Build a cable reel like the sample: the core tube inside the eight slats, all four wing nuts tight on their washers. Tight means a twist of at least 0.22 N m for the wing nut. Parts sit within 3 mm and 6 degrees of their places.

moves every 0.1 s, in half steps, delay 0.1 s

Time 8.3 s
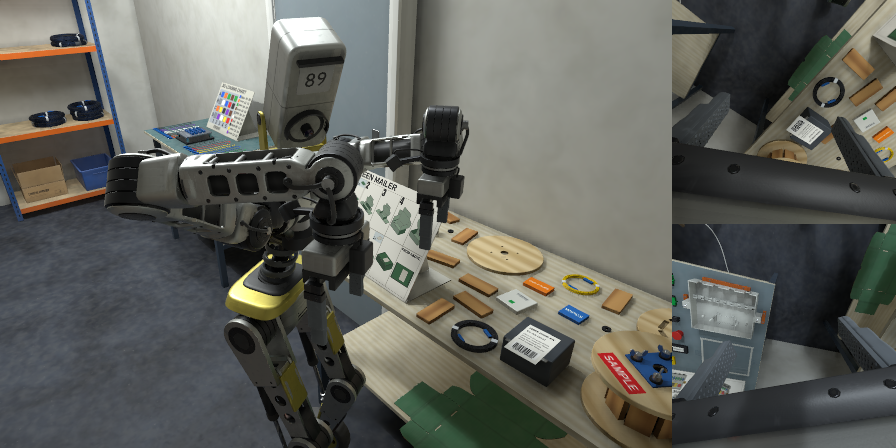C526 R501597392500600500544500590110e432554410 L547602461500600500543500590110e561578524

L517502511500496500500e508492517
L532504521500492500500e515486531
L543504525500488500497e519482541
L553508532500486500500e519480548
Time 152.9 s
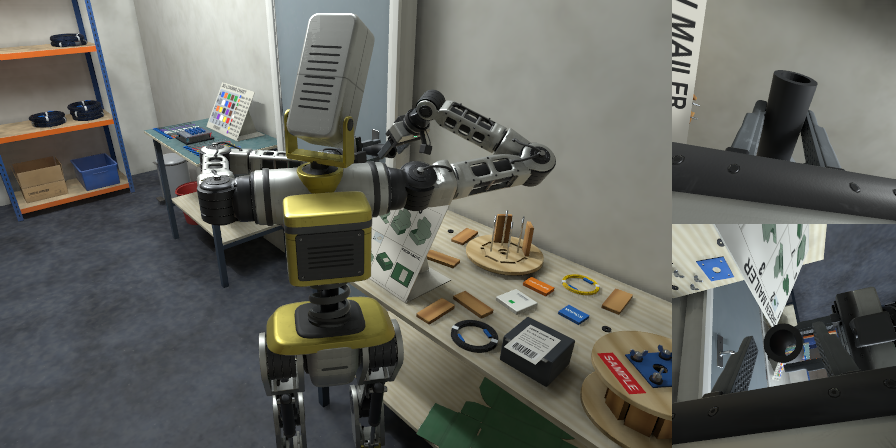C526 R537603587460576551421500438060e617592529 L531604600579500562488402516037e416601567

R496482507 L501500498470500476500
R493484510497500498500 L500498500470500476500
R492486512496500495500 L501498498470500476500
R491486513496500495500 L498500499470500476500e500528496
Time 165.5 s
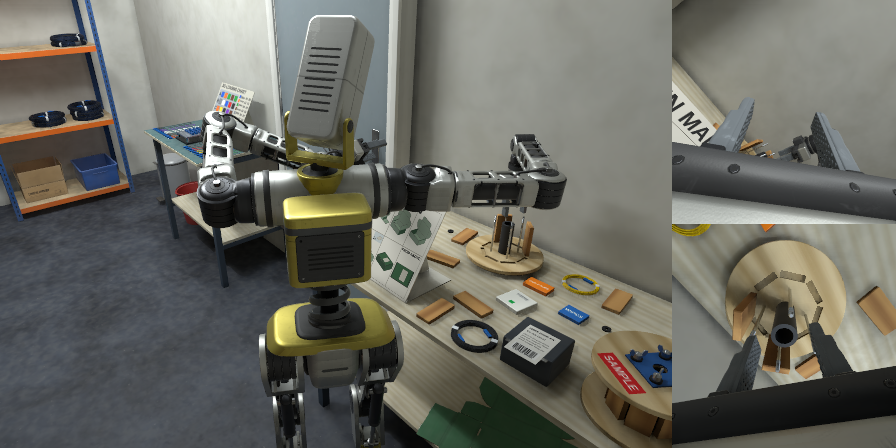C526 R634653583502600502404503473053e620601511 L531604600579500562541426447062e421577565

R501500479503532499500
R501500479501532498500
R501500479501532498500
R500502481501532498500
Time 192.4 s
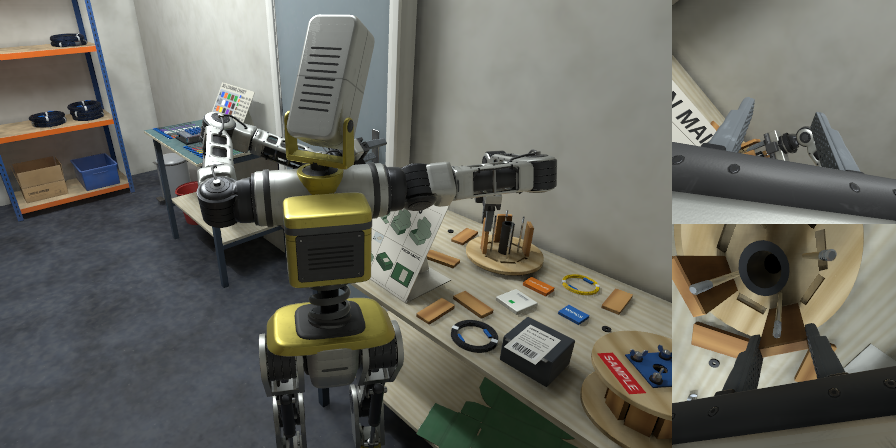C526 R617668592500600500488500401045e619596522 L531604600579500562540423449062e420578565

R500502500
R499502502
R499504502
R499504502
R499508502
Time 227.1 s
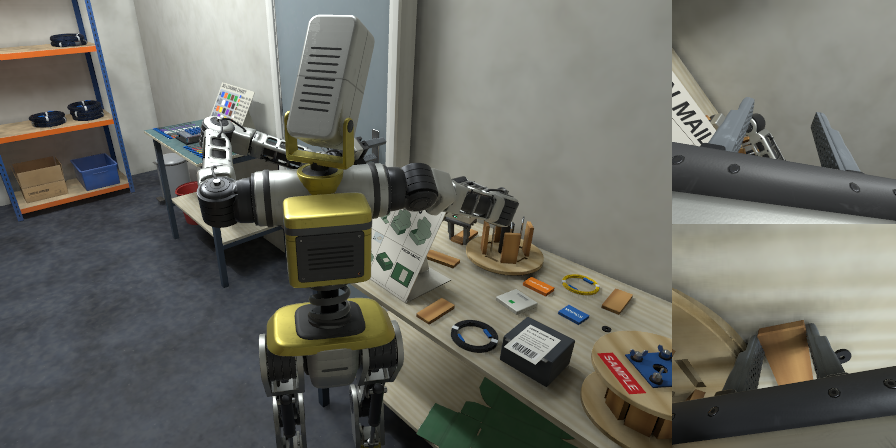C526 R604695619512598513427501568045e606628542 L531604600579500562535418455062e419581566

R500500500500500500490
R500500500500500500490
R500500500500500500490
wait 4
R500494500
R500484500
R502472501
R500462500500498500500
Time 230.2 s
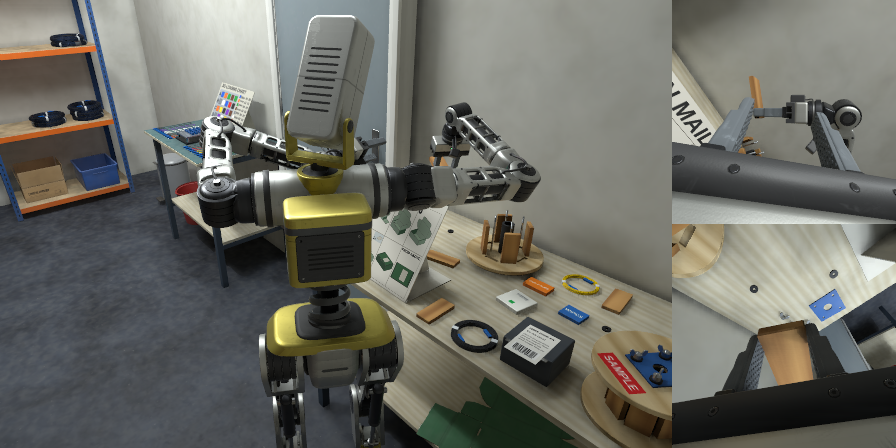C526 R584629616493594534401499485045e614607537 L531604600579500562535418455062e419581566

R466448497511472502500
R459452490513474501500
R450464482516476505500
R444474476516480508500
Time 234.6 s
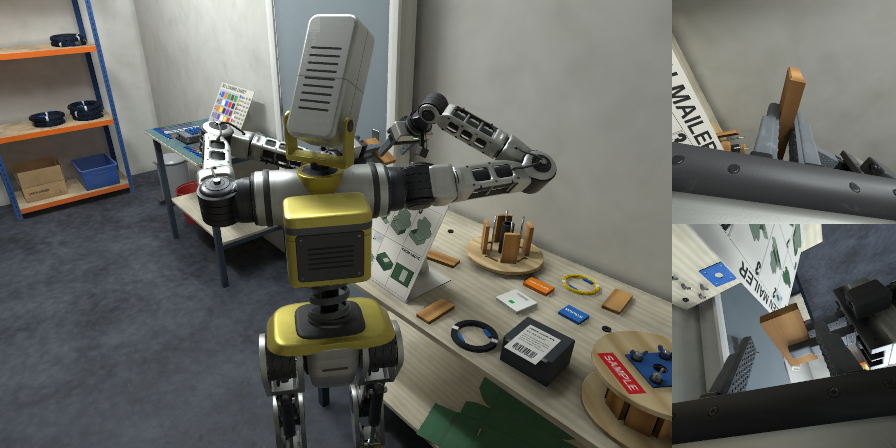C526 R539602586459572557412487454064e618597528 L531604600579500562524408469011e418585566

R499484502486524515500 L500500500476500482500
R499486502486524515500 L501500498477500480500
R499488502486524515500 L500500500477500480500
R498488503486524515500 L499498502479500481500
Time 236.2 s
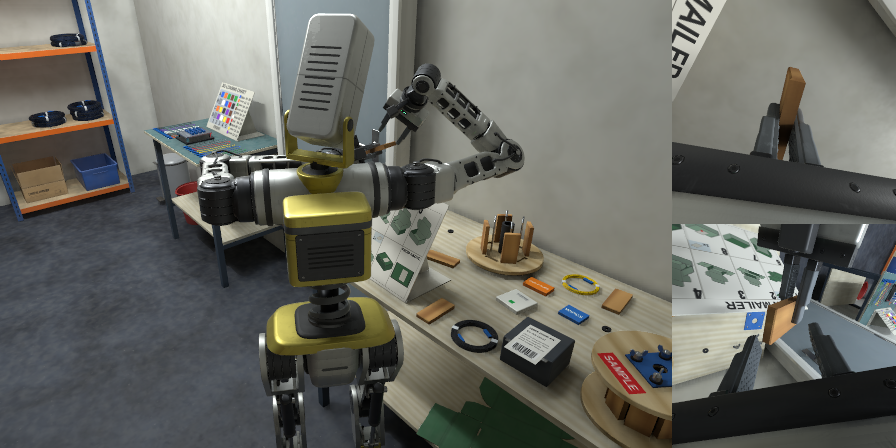C526 R537590588465580549424446535052e608596551 L531604600579500561471412537011e416607566

R494498506486524515500 L500500500477500480500
R494500506486524515494 L500500500476500482500
R492502509487522513500 L500498500476500482500
R491508511488520511497 L500500500479500481500
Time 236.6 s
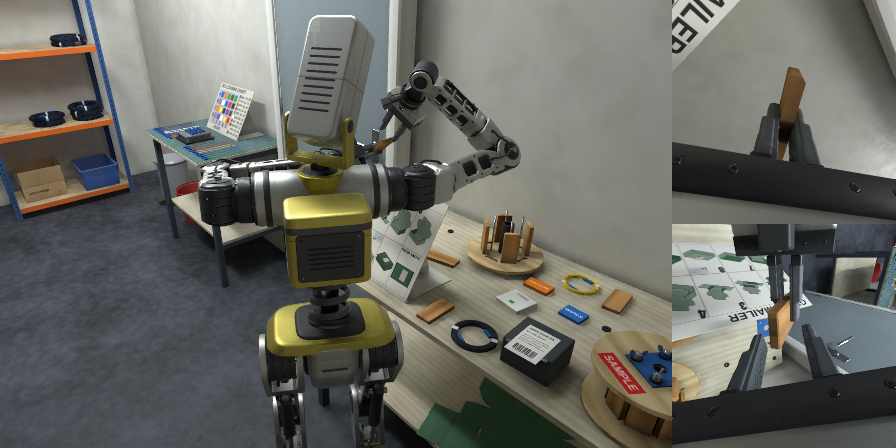C526 R536590589465581547438443553039e606595554 L531604600579500561460425552011e416613566

R490514512492514509500 L500502500480500483500
R489518514494510506500 L500500500483500486500
R490520512496506502500 L501498498487500491500
R491518511499502502500 L500500500492500495500
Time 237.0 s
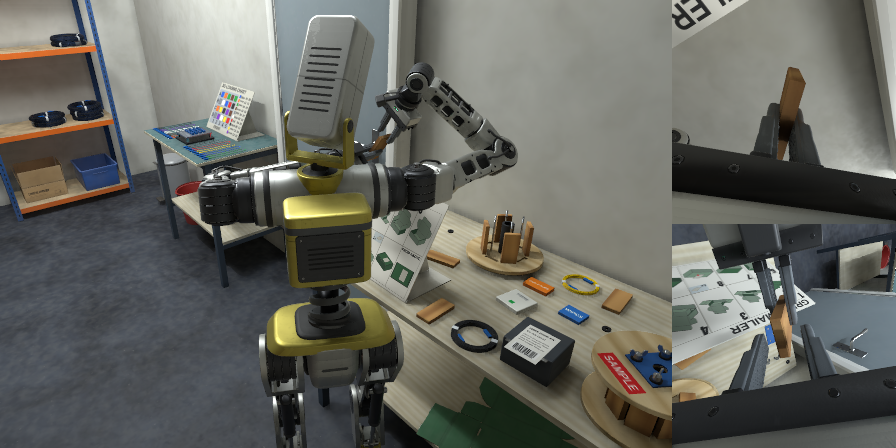C526 R534592592465582545448443564036e605596556 L531604600579500561451439562011e417618565

R494510506
L499500502499500497500
R500500500
L500500500
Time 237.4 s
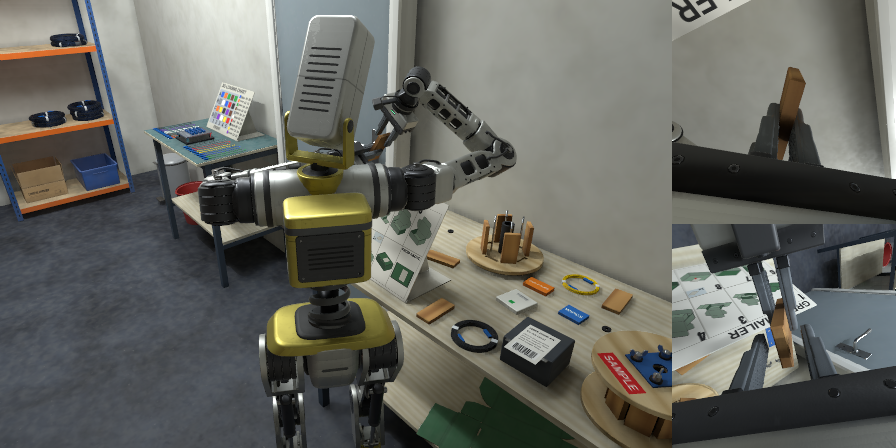C526 R532595593465582545449443565036e604597556 L531604600579500561450443565011e417619564

R500500500500500500464
hold
hold
hold
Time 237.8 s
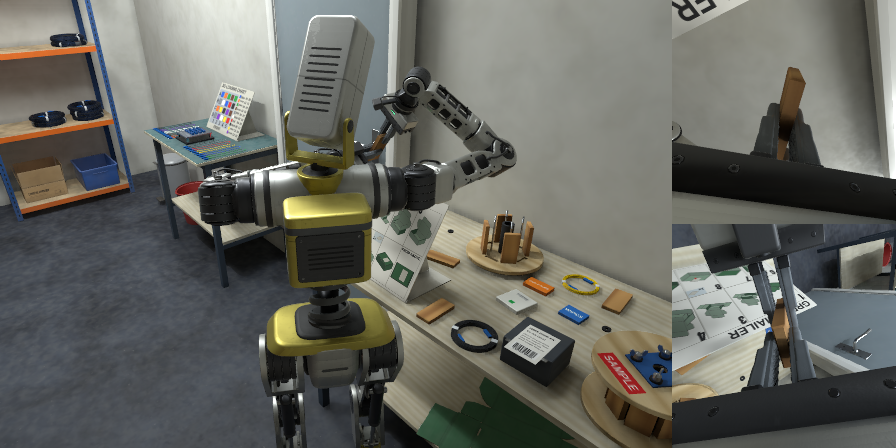C526 R532595593465582545449443565011e604597556 L531604600579499561449443565011e417619564

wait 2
L500500500500500500540
L500500500500500500540
L500500500500500500540
L500500500500500500513
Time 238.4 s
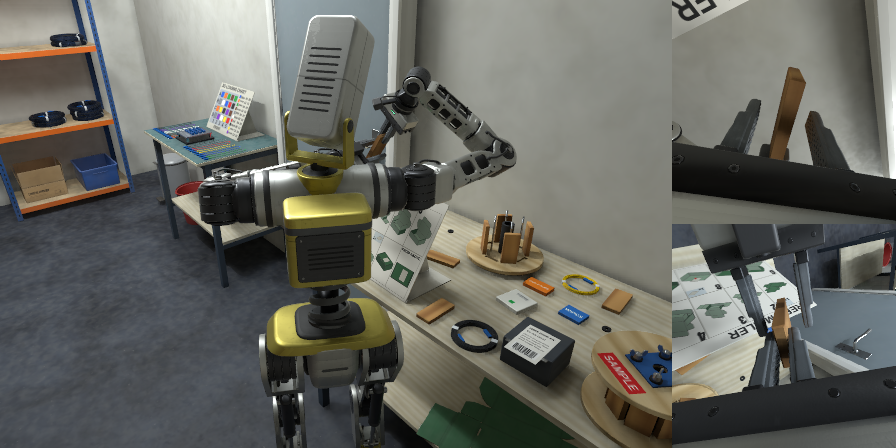C526 R532595593465582545449443565011e604597556 L531604600579499561449443565052e417619564

hold
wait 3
R505500503
R513500509
R522500517
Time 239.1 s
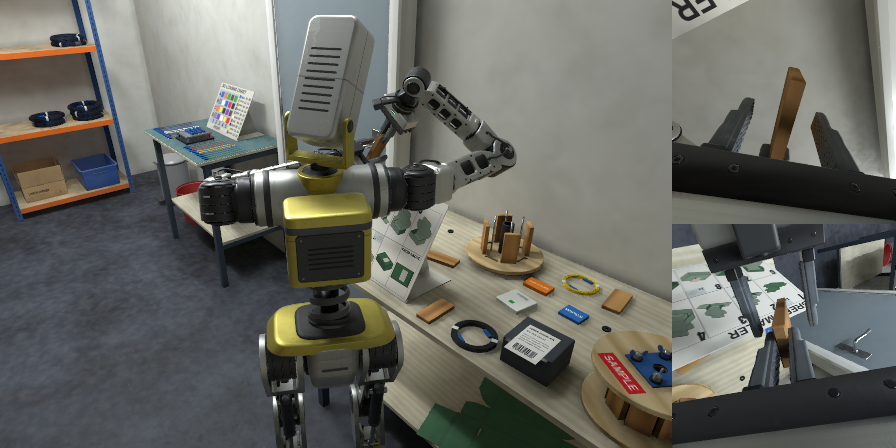C526 R533595593465582545449443565011e605597556 L531604600579499561449443565062e417619564

R530500524
R540502526497504501500
R552506526494508501500e521500468
R562512521490514501500
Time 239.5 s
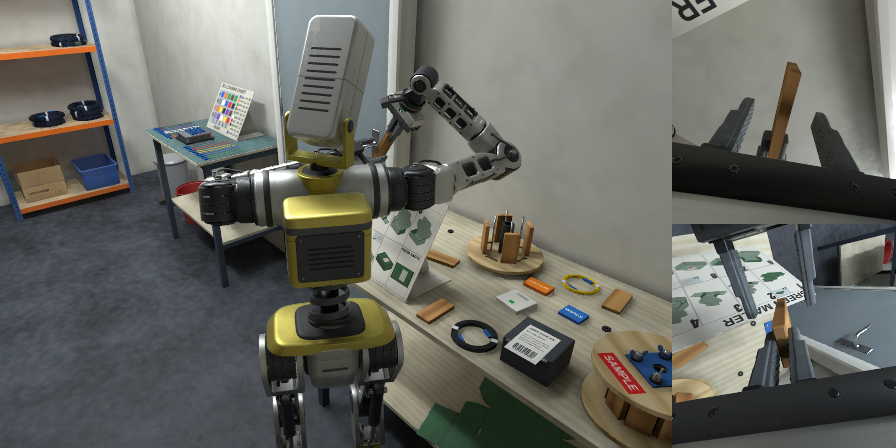C526 R539595598465582545450443566011e607598552 L531604600579499561449443565062e417619564

R569516518487518501500
R574522514484522502500 L500502500502500504500
R580524513483524504500 L502500501507500507500
R580522513482524502500 L502500501514500511500
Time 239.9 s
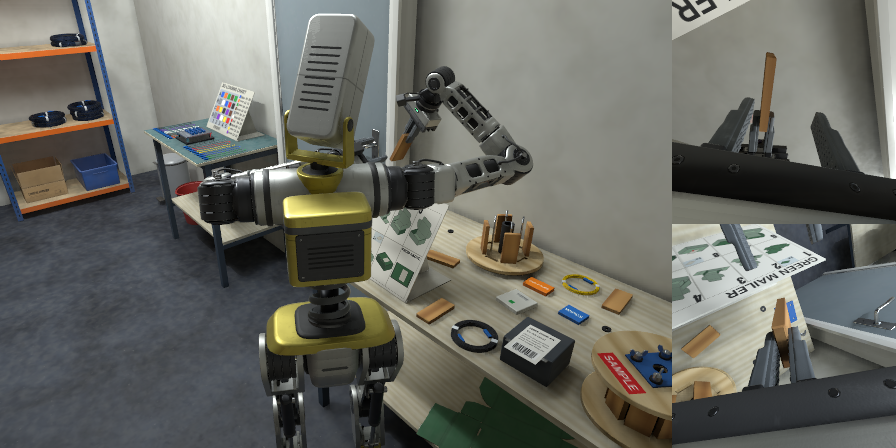C526 R554598602469586541460449576011e612598544 L531604600579500561450442564062e417619564

R577520514482524502500 L500500500519500515500
R575520513483524501500 L499500502524500518500
R577520509483526501500 L500498500528500523500
R578522508484526502500 L501498498530500524500
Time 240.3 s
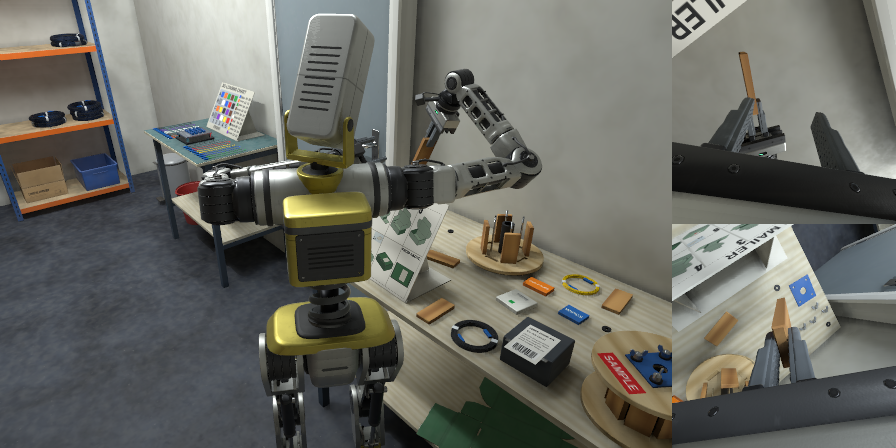C526 R570603605474590534475460588011e615598538 L531604600579500561457429556062e416615565

R577522507486528500500 L501500498530500524500e498464506
R575522501487528499500 L500500500528500523500e497464505
R575522498487528499500 L498498499529500521500e500464504
R576522497487530499500 L498500499529500521500e498466503
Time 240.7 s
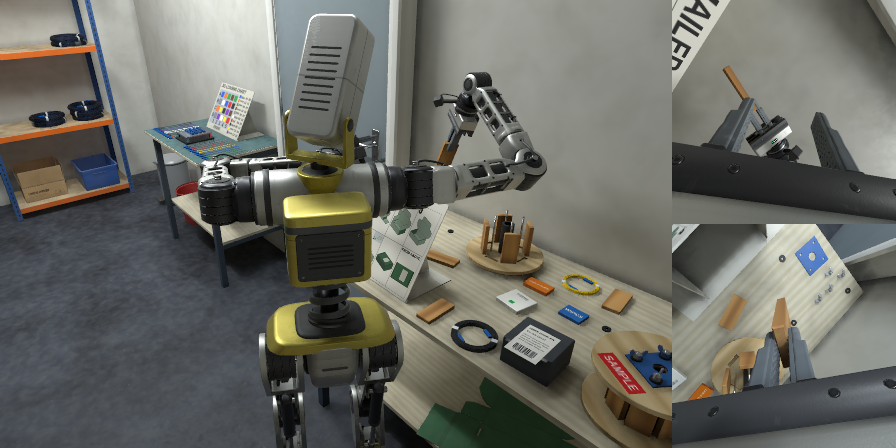C526 R587608606479594528494470595011e616598534 L531604600579500561471412538062e416608566

R574522496487530499500 L500500500530500524500e501468503
R573520495488530497500 L502500501530500524500e503468502
R573522495488530497500 L500500500528500523500
R573522495488530500500 L500500500528500523500
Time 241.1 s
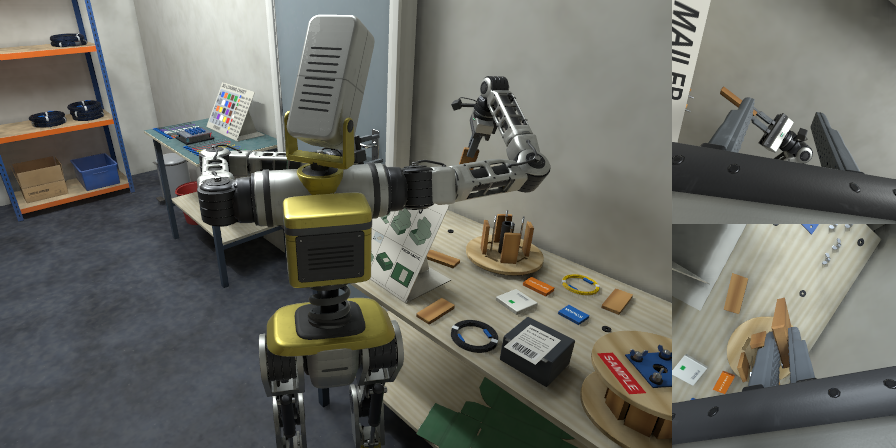C526 R603612605486596523516479597011e617597531 L531604600579500561487402517062e416601567

R573524495488530500500 L500502500528500523500
R574522496488530497500 L501500498528500523500
R574520496488530497500 L501500498530500524500
R572520496487530499500 L500500500530500524500
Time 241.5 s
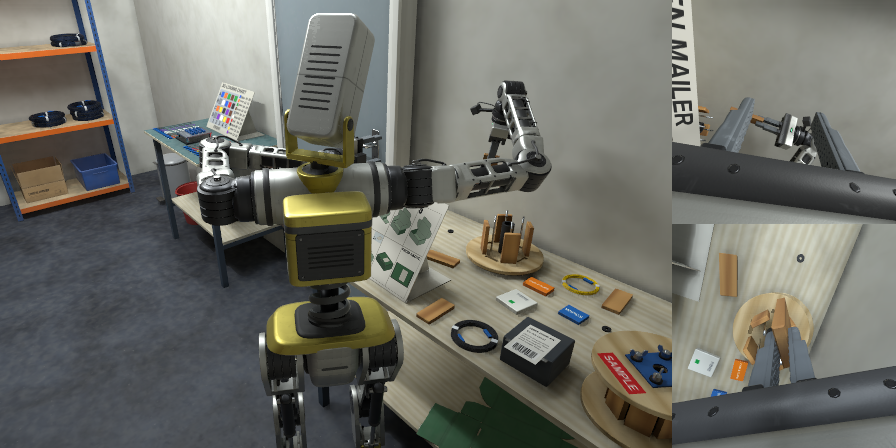C526 R619617604491598517537488592011e617597531 L531604600579500561504400496062e416594567

R569522497487530499500 L499500502528500523500
R567524496488528497500 L499500502526500519500
R566526497489530498500 L499500502522500517500e507472497
R559530497491530496500 L500500500516500513500
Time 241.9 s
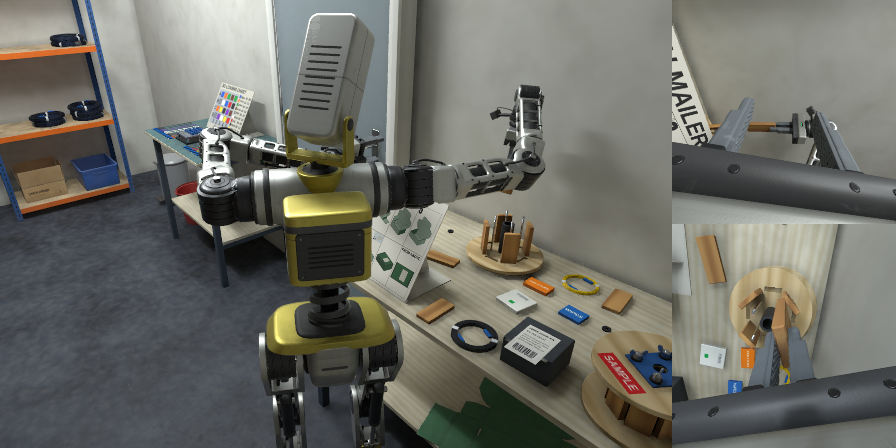C526 R634622603494599508556496583011e615598537 L531604600579500561520405475062e417588567

R552534498492530497500 L500500500509500508500
R542538498495528497500
R529544500497524498500 L500500500502500501500
R519544500497518498500
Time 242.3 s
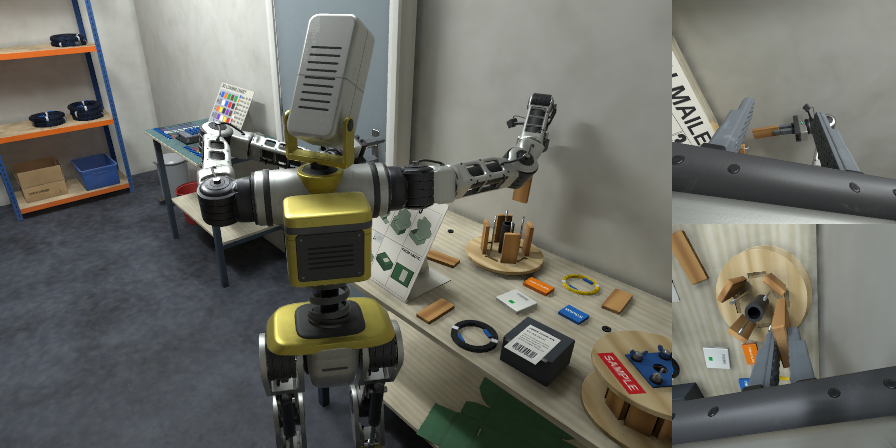C526 R645630602497600503573500568011e613599541 L531604600579500561526409467062e418584566

R512538500498512499500
R504528500500506500500
R501518498
hold
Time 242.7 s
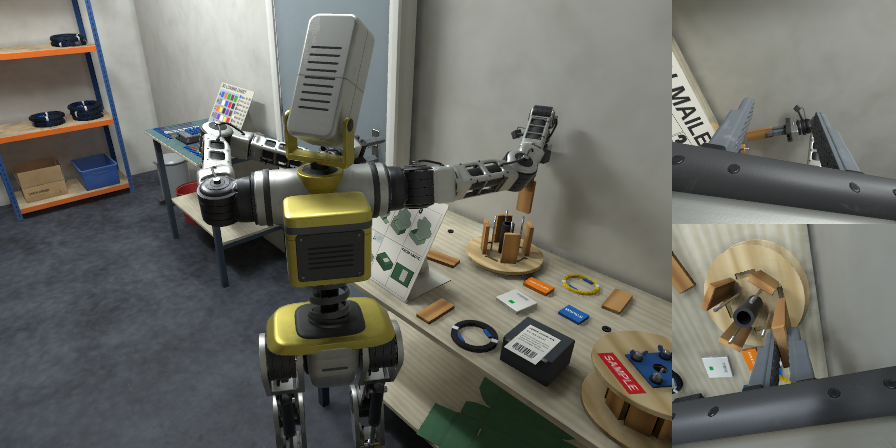C526 R648638602498600502579501561011e613601541 L531604600579500561526409466062e418584566

hold
R500500500
hold
hold
R501506498
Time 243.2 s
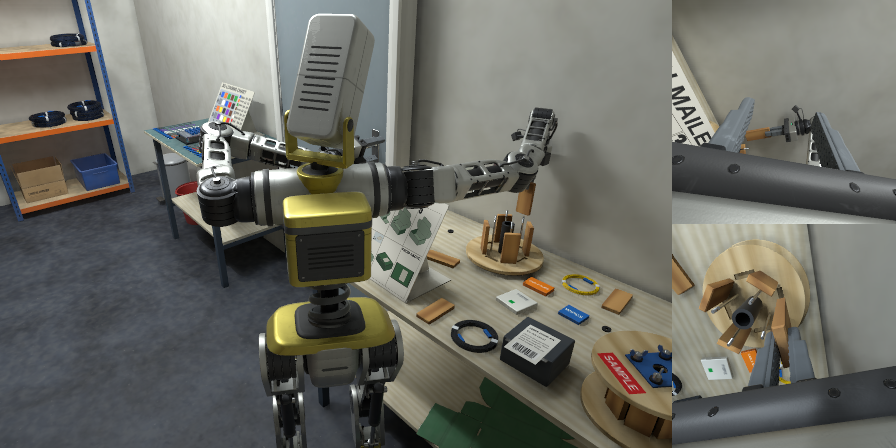C526 R648639602498600502579501561011e613602541 L531604600579500561526409467062e418584566

R501512498
R500524500
R500536500
R500546500
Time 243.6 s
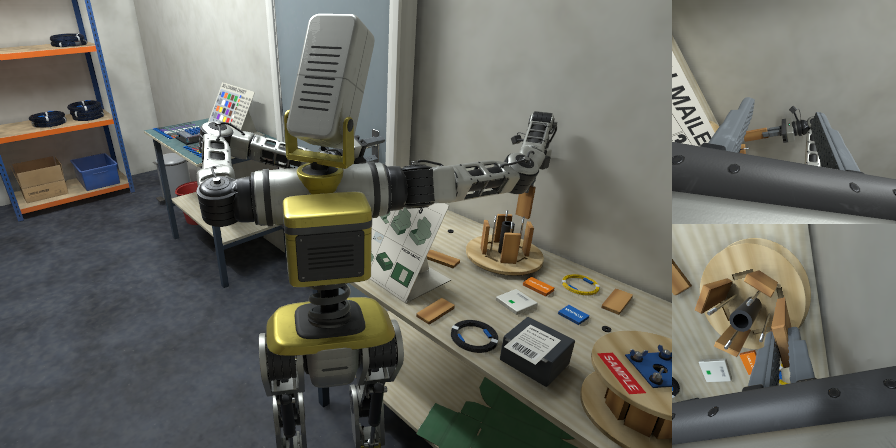C526 R648643602498600502579501561011e614602540 L531604600579500561526409467062e418584566

R500550500
R498552499
R498552499
R498548499e503502492
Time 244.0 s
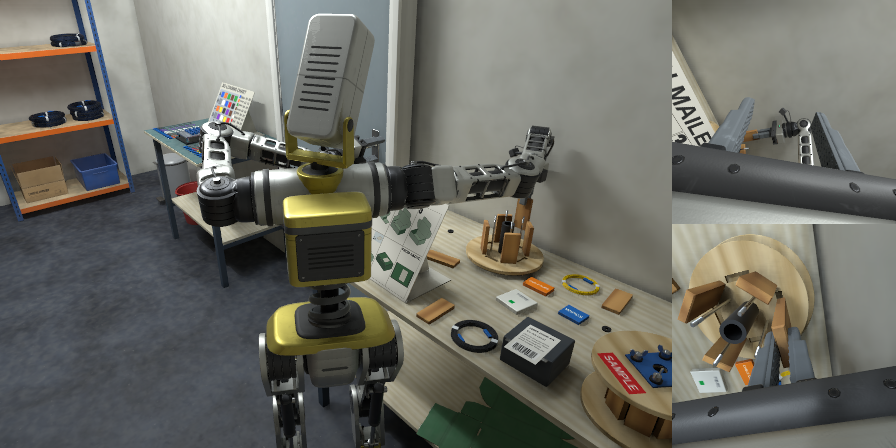C526 R648654601498600502579501561011e614605538 L531604600579500561526409467062e418584566

R497542498
R498534496
R495530497
R495524497
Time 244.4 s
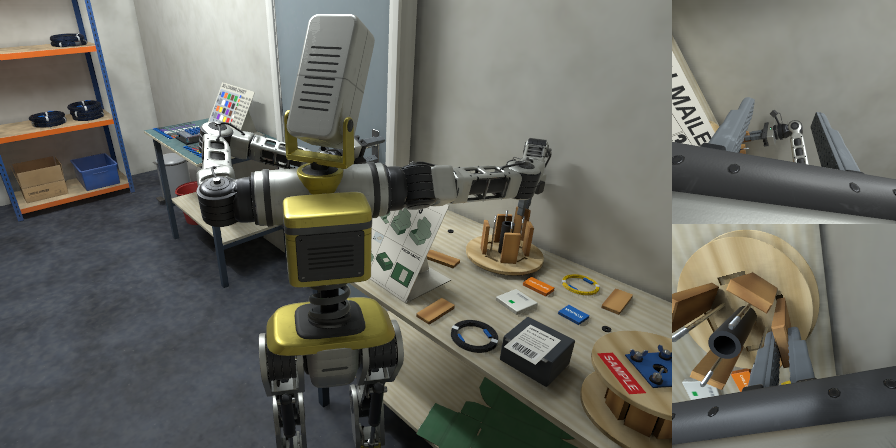C526 R647662601498600502579501561011e615605536 L531604600579500561526409467062e418584566

R498520496
R499514497
R500508500
R500504500
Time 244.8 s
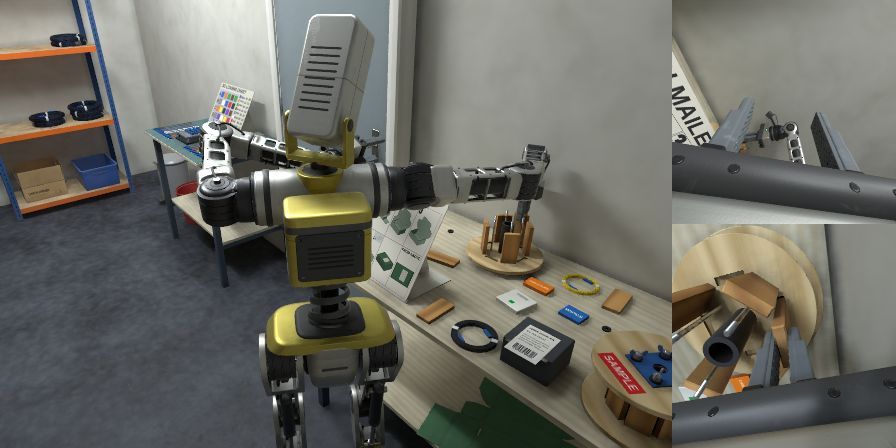C526 R647666600498600502579501561011e615606535 L531604600579500561526409467062e418584566

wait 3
R500500500
R500502500
R498504499
R497506501
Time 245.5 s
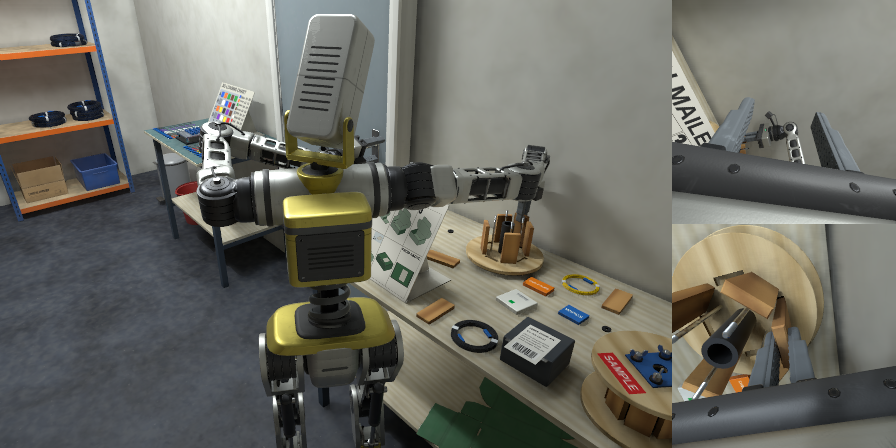C526 R647667600498600502579501561011e615606535 L531604600579500561526409467062e418584566

R499506502
R499506502
R500506500
R498506499
